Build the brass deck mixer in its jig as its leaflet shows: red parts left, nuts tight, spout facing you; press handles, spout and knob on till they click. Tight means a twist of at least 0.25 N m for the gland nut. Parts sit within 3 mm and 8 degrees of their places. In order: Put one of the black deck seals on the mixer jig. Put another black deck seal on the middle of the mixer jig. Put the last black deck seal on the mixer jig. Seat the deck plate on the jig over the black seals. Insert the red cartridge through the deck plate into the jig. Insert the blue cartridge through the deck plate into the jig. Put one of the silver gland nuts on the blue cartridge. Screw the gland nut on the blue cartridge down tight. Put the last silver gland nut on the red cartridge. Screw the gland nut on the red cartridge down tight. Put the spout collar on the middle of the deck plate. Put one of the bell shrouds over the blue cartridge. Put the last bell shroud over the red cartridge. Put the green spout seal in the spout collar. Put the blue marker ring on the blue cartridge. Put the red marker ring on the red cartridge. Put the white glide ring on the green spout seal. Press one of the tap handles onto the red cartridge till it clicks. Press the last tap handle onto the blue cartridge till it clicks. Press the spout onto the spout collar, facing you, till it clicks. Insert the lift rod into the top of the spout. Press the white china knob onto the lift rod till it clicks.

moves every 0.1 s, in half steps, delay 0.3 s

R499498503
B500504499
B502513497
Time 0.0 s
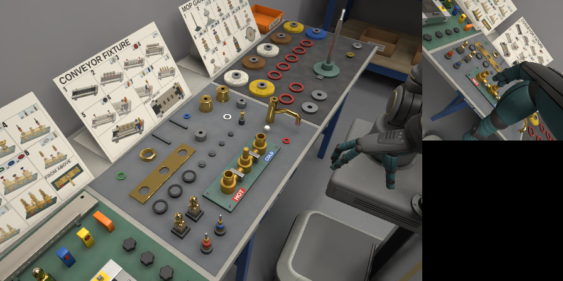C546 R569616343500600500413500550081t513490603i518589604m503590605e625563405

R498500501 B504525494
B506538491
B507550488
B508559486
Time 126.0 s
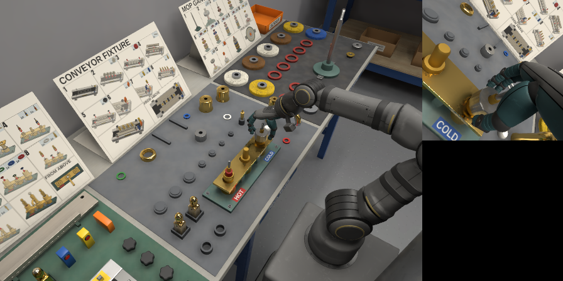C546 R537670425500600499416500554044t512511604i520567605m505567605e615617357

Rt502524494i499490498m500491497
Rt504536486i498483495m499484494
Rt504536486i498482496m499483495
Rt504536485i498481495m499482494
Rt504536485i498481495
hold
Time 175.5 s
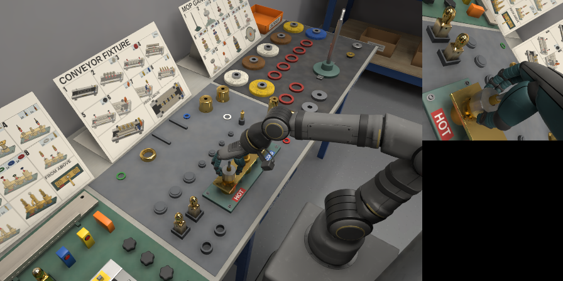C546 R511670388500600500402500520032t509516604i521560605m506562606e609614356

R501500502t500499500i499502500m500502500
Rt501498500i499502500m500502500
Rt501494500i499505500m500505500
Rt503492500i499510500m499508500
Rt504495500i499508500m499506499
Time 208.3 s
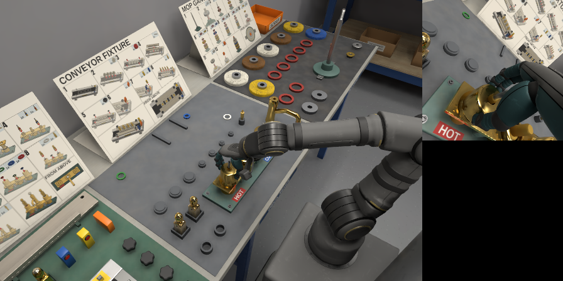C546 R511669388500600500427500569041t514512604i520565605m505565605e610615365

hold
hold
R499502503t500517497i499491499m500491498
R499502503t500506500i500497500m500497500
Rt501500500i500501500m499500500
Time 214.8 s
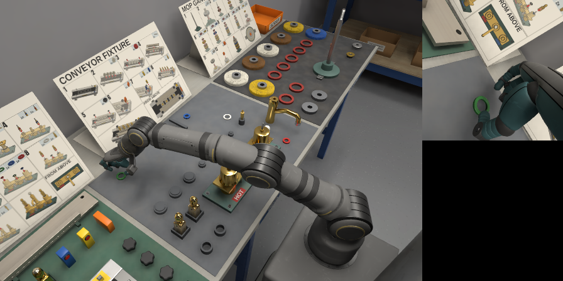C546 R430687402500600500404500527025t513513591i513565592m505537563e529641370

R501522502
R501534502
R501536502
R501528502
hold
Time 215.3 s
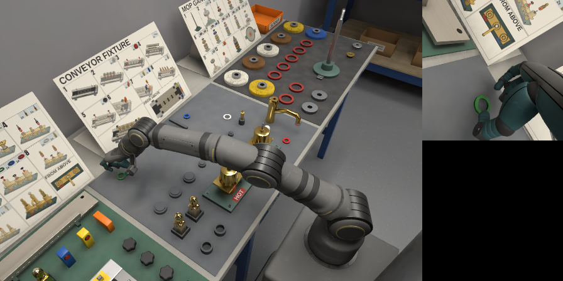C546 R430689402500600500404500527025t513513591i513565592m505537563e529641369

hold
Rt500503499i500497500
Rt501505499i501495500
Rt501505500
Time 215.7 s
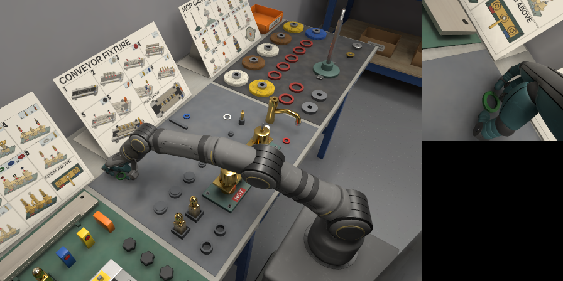C546 R430693402500600500404500527025t513513591i513565591m505537563e529641369

Ri501495500
Ri500495500
Rt500501500
Rt500502500i500495501
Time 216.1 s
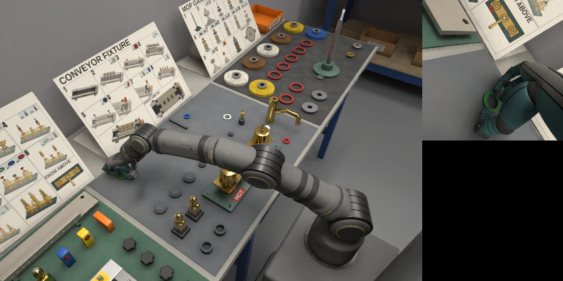C546 R430693402500600500404500527018t514518591i514561591m505537563e529641369

Rt500503500i500496501
Rt500499500i500499500m500500499
Ri500500499
Rm500500498
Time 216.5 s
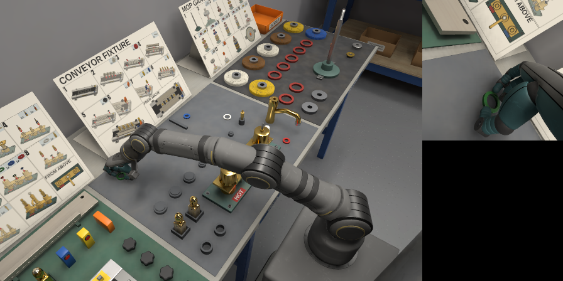C546 R430693402500600500404500527015t514519591i514557592m505537563e529641369

Rt500501500i500499500
hold
Rt500501500
hold
hold
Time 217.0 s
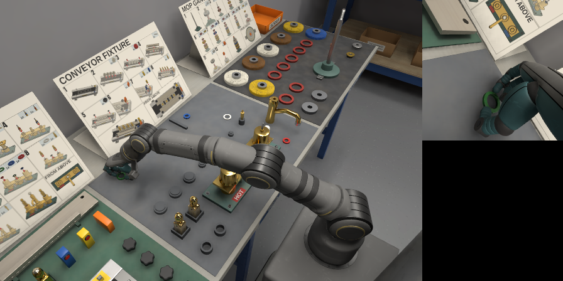C546 R430693402500600500404500527015t514519591i514558591m505537561e529641369

R500498500
R502494499
R502488499
R503482501
R505472502i500499500
R515464504500502500500
R535460504500504500500
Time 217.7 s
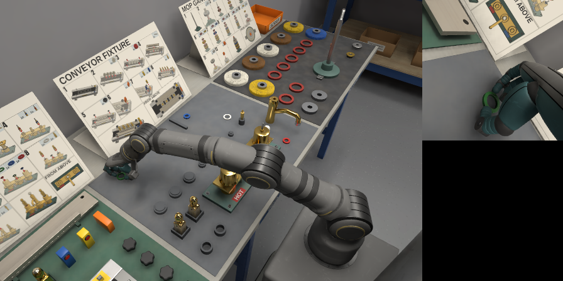C546 R430693401500600500404500527015t514519591i514557591m505537561e529641369

R560460505500506500500
R589458507500508500500t500501500
R612456507500510500500
R627454507500512500500i500499500
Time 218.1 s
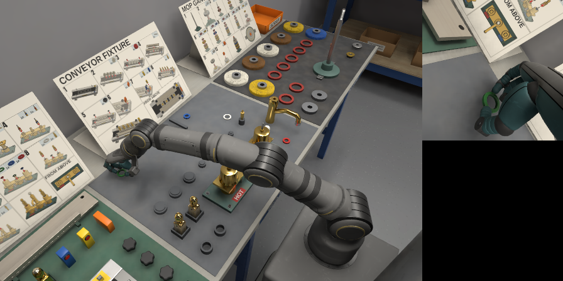C546 R432688402500600500404500529015t514519591i514557592m505537561e532635368

R635454510500512500500
R637452509499512498500
R639452510499512498500i500498499
R639452510499514498500
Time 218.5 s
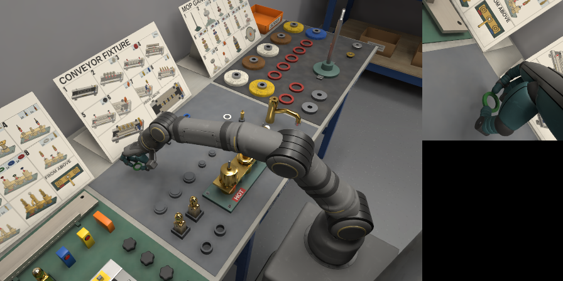C546 R449681403499600500406499534014t514520591i514557592m505537561e548620364

R639452510499514498500
R639452510499514498500
R639452510499512498500i500499500
R639450510498512496500e644496510
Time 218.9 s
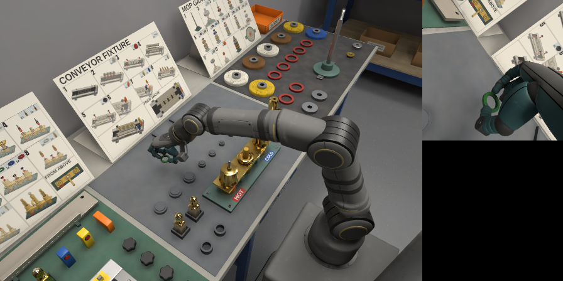C546 R470674404499600500408499540014t514520591i514556591m505537561e568611362

R637452511499514498500
R633462511498514496500
R629476512499514498500
R621496510501512497500
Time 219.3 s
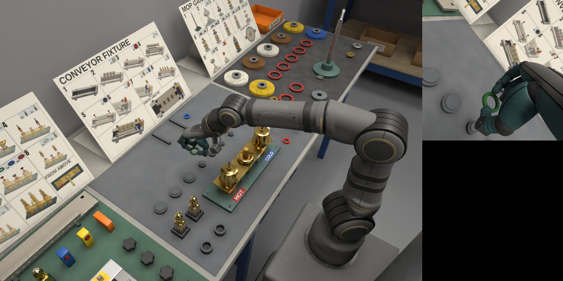C546 R492666405499600500411499546014t514520591i514556592m505537561e590610362

R612510509501510497500
R594518507501508497500
R571518506499508498500
R545514506
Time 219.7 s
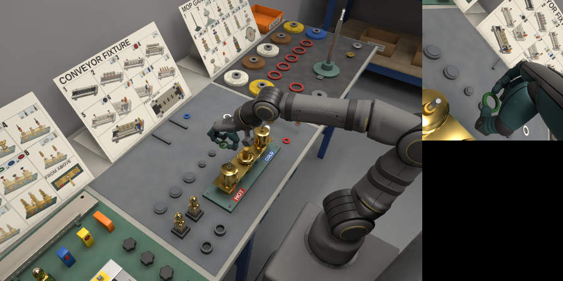C546 R512663405499600500415499552014t514520591i514556592m505537561e609614360

hold
hold
hold
hold
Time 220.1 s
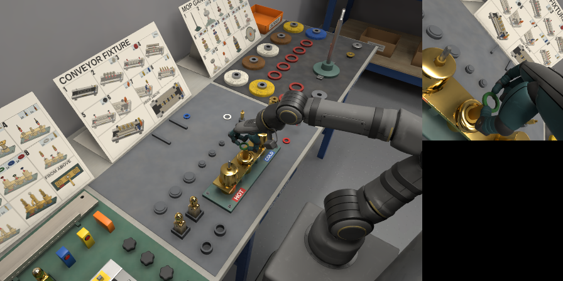C546 R523665406499600500417499555014t514520591i514556592m505537561e616618358

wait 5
R499504503
R499508503
R499512503
R499512503
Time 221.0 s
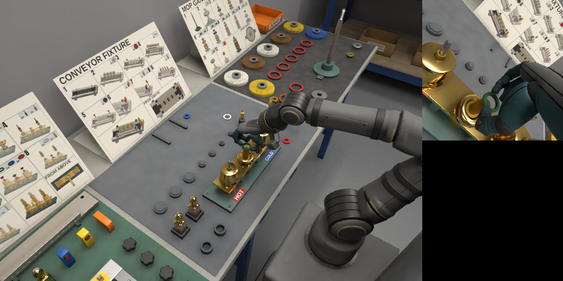C546 R523666406499600500417500555014t514520591i514556592m505537561e616618357

R498512501
R498514501
R500514500
R501514502
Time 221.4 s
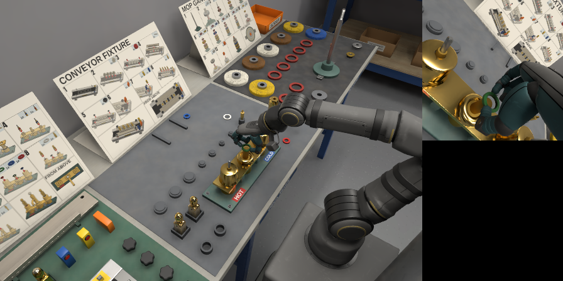C546 R523667406499600500417500555014t514520591i514556592m505537561e616617357

R499510503493500503500
R499508503483500510500
R502506504473500517500
R502506504464500523500
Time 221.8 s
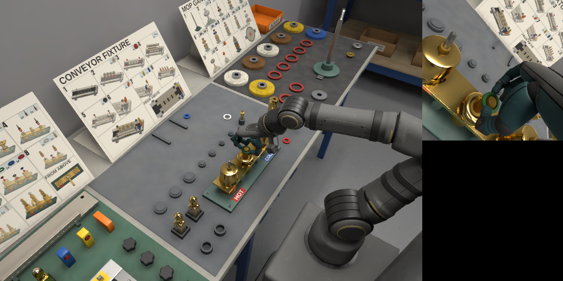C546 R523670406499600499417500555014t514520591i514556592m505537561e616617357

R503506505459500526500
R503508505457500527500e531526547
R503508505457500527500
R502512504457500527500
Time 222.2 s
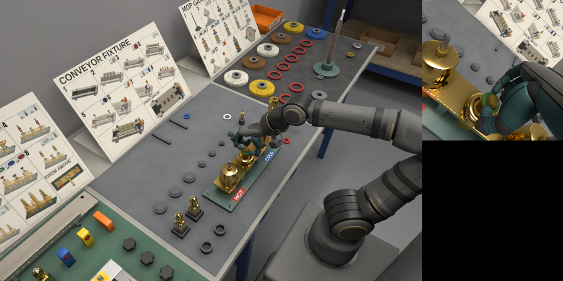C546 R523671406489598483417500555014t514520591i514557592m505537561e619619362

R500512504459500526500
R500514504461500525500
R500516504472500520500
R501520502482500513500
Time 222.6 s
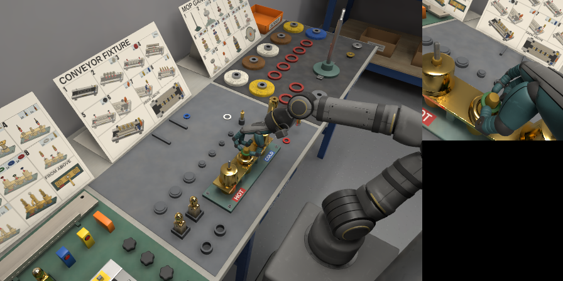C546 R523672406475589461417500555014t514520591i514557592m505537561e624624369

R501516502
R500510500
hold
hold
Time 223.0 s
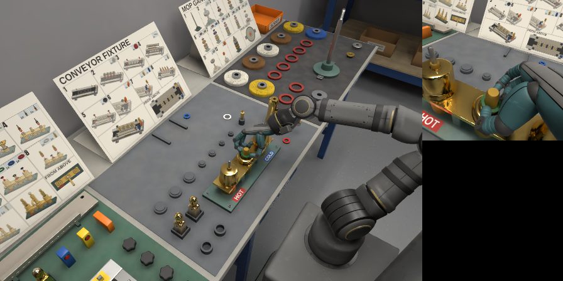C546 R523674406467580451417500555014t514520591i514557592m505537561e627628374

hold
Ri500499500
hold
Rt500499500i500501500
Rt500498500
Rt500497500i500502500
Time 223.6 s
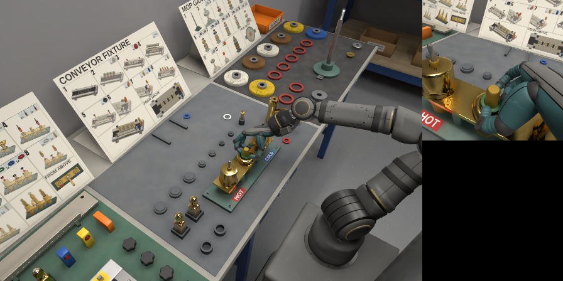C546 R523675406467580450417500555014t514520591i514557592m505537561e627628374

Rt500497500i500503500
Rt499496500i499506500
Rm500500501
hold
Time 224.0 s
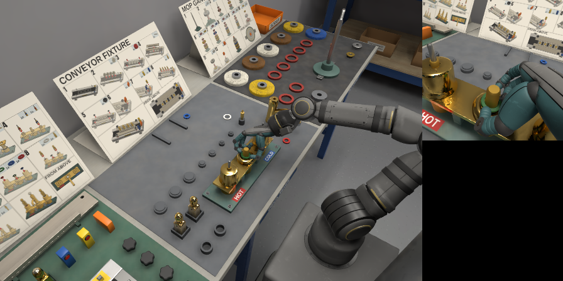C546 R523675406467580450417500555017t514518591i514558592m505537561e627628374

hold
Rm500500501
Rt500501500
hold
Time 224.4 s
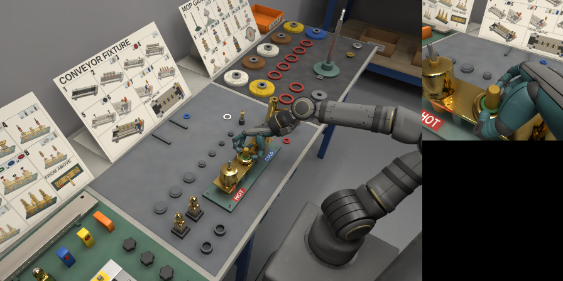C546 R523675406467580450417500555023t513515591i513564592m505537562e627628374

hold
R498472501
R498444501502500499500
R498424501514500491500
R497422499525500484500
R496428497536500477500
R495432494538500473500
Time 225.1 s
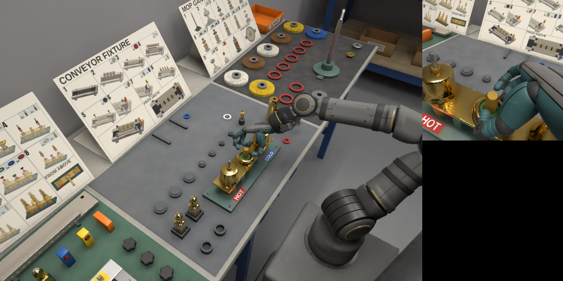C546 R523668406467581452417500555023t513515591i513564592m505537562e626627372

R495434494540500472500
R495434494542500472500
R496434495542500472500
R496434495542500472500
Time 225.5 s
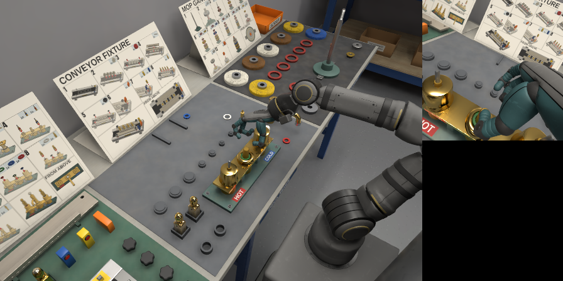C546 R523658406479593469417500555022t513515591i513564592m505537562e621621365

R494440496537500476500e473482484
R494450496532500478500
R496466497522500485500
R497482499512500492500
